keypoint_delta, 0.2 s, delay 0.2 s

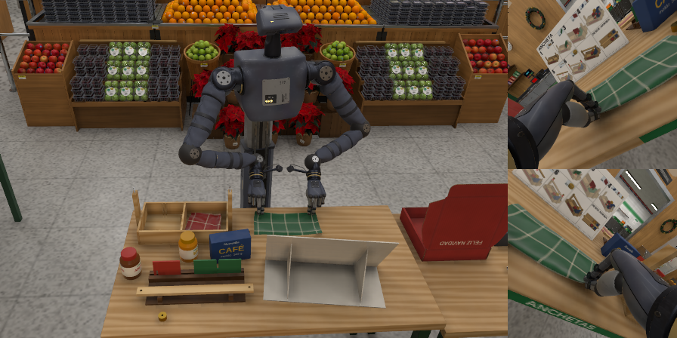R 57 1203 1468, 1 94 -34, 4 -34 -94, 0, tips 14 38 126, 24 47 125, 7 49 126, -10 43 56, -22 42 51. L 276 1206 1476, 1 94 -34, -3 34 94, 0, tips 15 -39 125, 25 -48 125, 7 -49 126, -10 -43 56, -22 -42 51. Base. Camera 1231, 1 56 83, 100 -2 0

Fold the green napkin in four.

R499503506500500501500500501t502520493i498495498m499492496r500500500l500500500 L499502506501500501501500501t501481493i497508497m497509495r500500500l500500501 B500500500
